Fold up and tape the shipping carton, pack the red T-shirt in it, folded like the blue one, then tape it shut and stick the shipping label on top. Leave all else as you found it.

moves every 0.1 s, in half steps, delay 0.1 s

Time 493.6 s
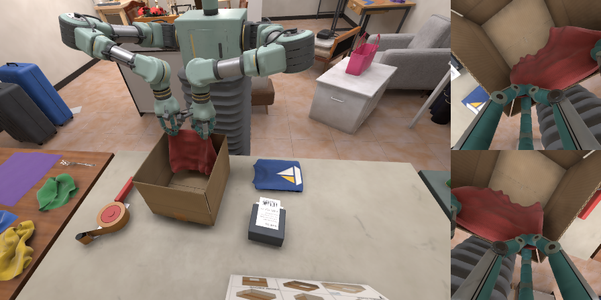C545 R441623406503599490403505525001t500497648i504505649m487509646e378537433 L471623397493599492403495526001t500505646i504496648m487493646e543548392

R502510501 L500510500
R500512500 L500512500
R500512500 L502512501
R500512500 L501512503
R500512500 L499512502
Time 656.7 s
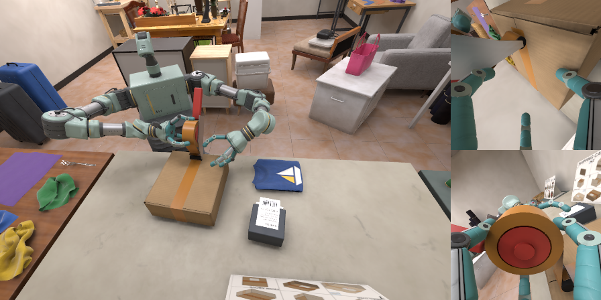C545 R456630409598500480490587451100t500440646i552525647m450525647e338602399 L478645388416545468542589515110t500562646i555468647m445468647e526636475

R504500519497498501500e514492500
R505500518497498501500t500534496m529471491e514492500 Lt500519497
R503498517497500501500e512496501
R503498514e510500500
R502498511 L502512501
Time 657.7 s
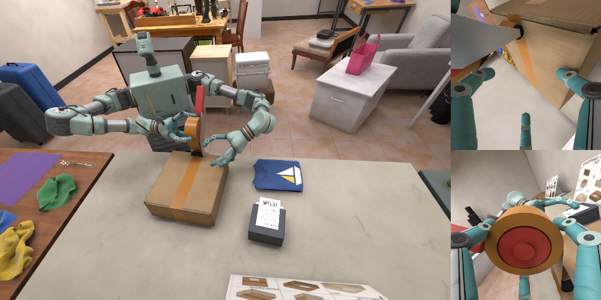C545 R457630415598500480489584447100t500440646i552526647m450525647e342599399 L478645388416545468542589515110t500562647i555468647m445468647e526636475

Lt500518496
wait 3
R499498502503500499500
hold
R501498503
hold
R501500506
R501500506500500500500
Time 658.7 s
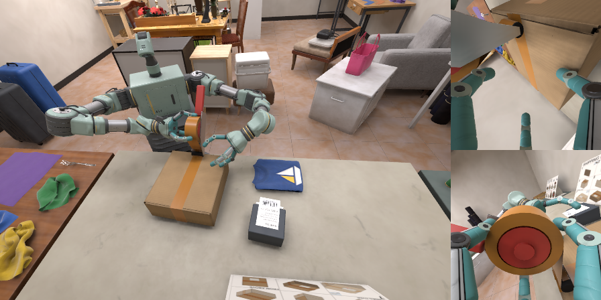C545 R458630415598500480489584447100t500440646i552526647m450525647e342600399 L478645388416545468542589515110t500563647i555468647m445468647e526636475

R502500508
R500500510498500499500
R502500511498500499500
R501502513497500501500
R503502514497500501500
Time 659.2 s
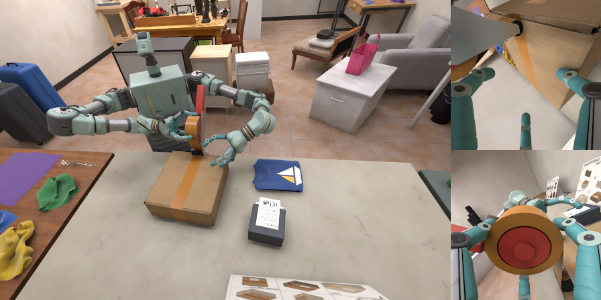C545 R458631417598500480489583446100t500440646i552526647m450525647e344600399 L478645388416545468542589515110t500563647i555468647m445468647e526636475

R503502517497500501500
R505504518497500501500
R504504519494500501500
R504506519494500501500
R502508518494500501500
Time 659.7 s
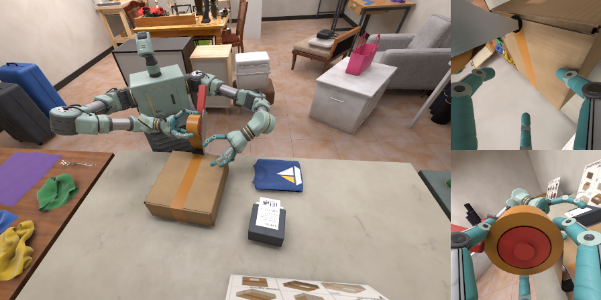C545 R458631420598500480488581442100t500440646i552525647m450525647e347599399 L478645388416545468542589515110t500563647i555468647m445468647e526636475

R503510517494500501500 Lt500517496
R504512515494500501500
R504514515494500501500
R504512512492500502500
R500510510i474479494m532475491 L502510501
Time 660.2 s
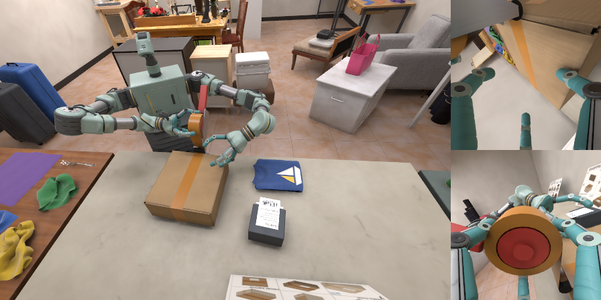C545 R459634424598500481487577438100t500440646i548528647m446523646e351600399 L478645388416545468542590515110t500562646i555468647m445468647e526636474

R500506510493500500500
R500508510493500500500i476477494m534476492
R502510508493500500500 Lt500518497
R501512506494500501500i477476494
R499512504m535476492
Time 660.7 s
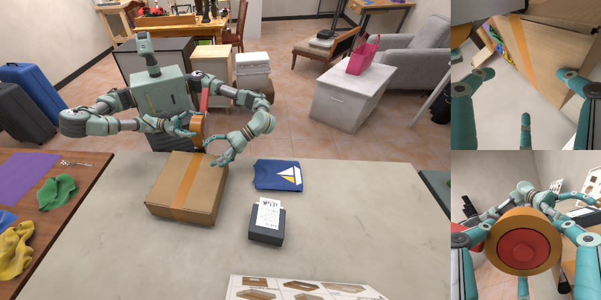C545 R460637426598500480487574434100t500440646i548528647m446523646e354602398 L478645388416545468542589515110t500562646i555468647m445468647e526636475

R501512503497500501500
R501512503497500501500i477475494m535477492
R501512503e510506500
R499512502496500499500e508506498
R499512502e508508498
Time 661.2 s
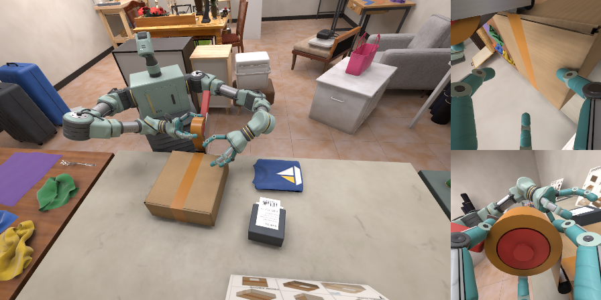C545 R460640426598500480486573433100t500440646i548527647m446523646e355604397 L478645388416545468542589515110t500563646i555468647m445468647e526636475

R499512502t499534496i477474494m535478492e505512496
R499512502e502514497 Lt500517497
R499512502e502514497
R500514500e502516497
R498512499t499534496i477474494m535479492e502514497
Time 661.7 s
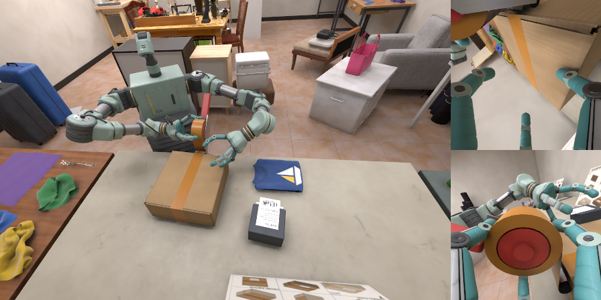C545 R460643427598500481487572432100t500440646i549527647m447524646e357608397 L478645388416545468542589515110t500562646i555468647m445468647e526636475

R498512499e502514497
R498510499e501512498
R500510500t499534496i478473494m535479492e501512498 L501512503t500517498
R500508500e501510498
R500506500e501508498
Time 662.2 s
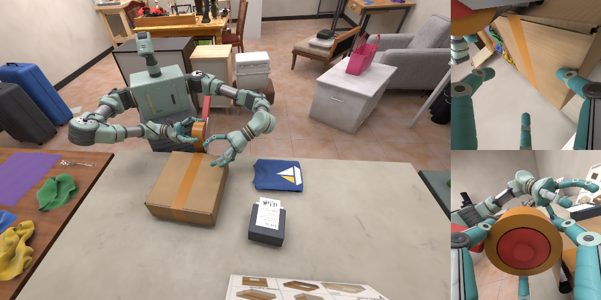C545 R460647427598500481487572432100t500440646i550526647m447524646e358611396 L478645388416545468542589515110t500562647i555468647m445468647e527637475

R498504499e501504498 L499510502
Re501504498
R498500499 Lt500518496
R498500499t499534496i478473494m535480492 L499510502
Lt500518496
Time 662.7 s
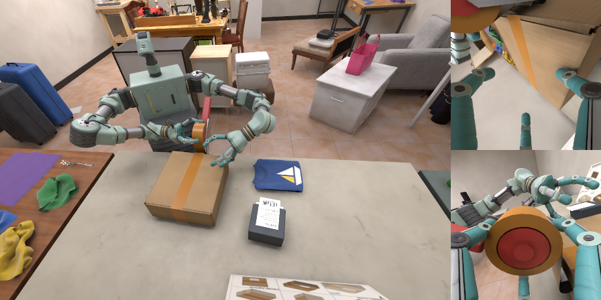C545 R460648427598500481487573432100t500440646i550526647m448524646e358612396 L478645388416545468542589515110t500562647i555468647m445468647e527636475

hold
Lt500519496
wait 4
R498494496
R496494495500502500500
R497492493503502499500
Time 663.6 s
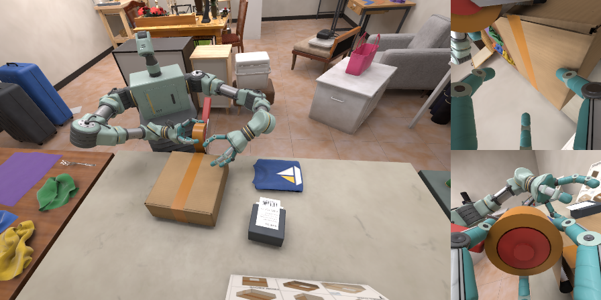C545 R460648426598500481487573433100t500440646i550526647m448525646e358612396 L478645388416545468542589514110t500562647i555468647m445468647e527636475

R496492492506500499500
R497492491508500498500
R495490489509500497500
R496490488509502497500
R496492488511500498500t499534496i478473494m535480492 Lt500519496
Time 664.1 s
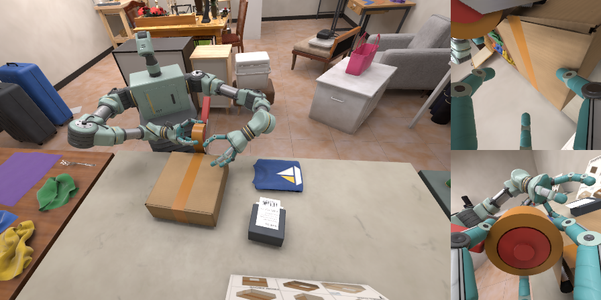C545 R459647425598500481488578438100t500440646i551526647m449525646e355612395 L478645388417545468543589514110t500563647i555468647m445468647e527636475

R496492488511500498500
R496492488511500498500 Lt500519495
R496492488509502497500
R496492488509502497500
R496492488509502497500 Lt500518496
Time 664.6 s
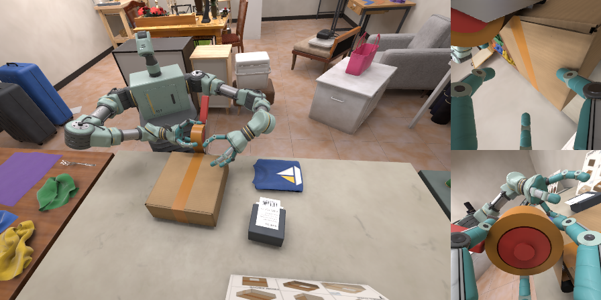C545 R459646422598500481489583446100t500440647i552525647m449526646e352613395 L478645388416545468542589514110t500563646i555468647m445468647e526636475

R496492488509500497500
R495494489509500497500 Lt500518497
R497494491509500497500
R497494491508502498500
R497494491508502498500t499534496i476475494m534478492
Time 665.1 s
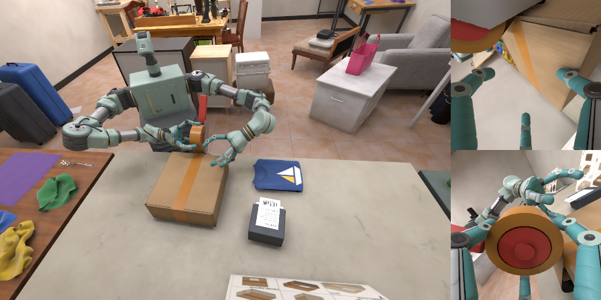C545 R459646421598500481491588453100t500440647i552525647m450526646e349614395 L478645388416545468542589514110t500563646i555468647m445468647e527636475

R498494492506502499500 Lt500517497
R497496493506500499500
R498496496
hold
Rt499534496m533477492
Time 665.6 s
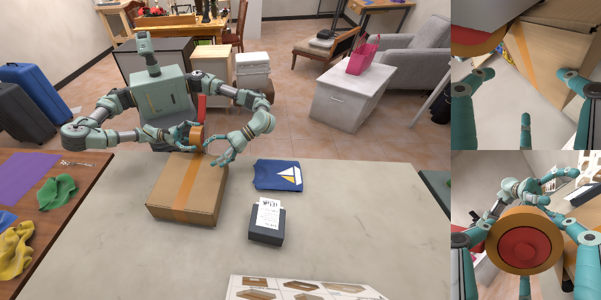C545 R458645419598500481492590457100t500440647i552525647m450526646e348615395 L478645388417545468543589514110t500563646i555468647m445468647e527636475

hold
Lt500517498
Rt499534496i475476495m533476492
hold
Lt500517497
R499496504
R501496513
R503496521
R505494528
R504490529t499533496i473478495m531474492
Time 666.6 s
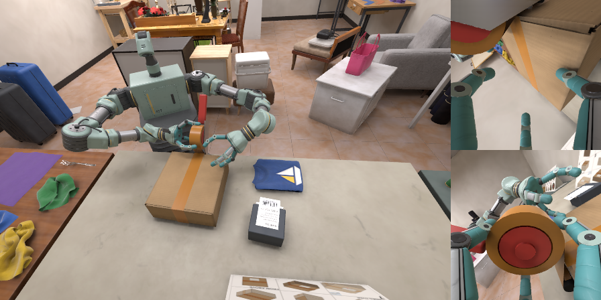C545 R459645421598500480491590457100t500441647i554525647m452527646e349615395 L478645388417545468543589515110t500562647i555468647m445468647e527636475

R504484527497500501500
R504476522494500501500 Lt500517496
R504466519493500500500t499534496i472479495m530473492
R502460516492500502500
R501458513
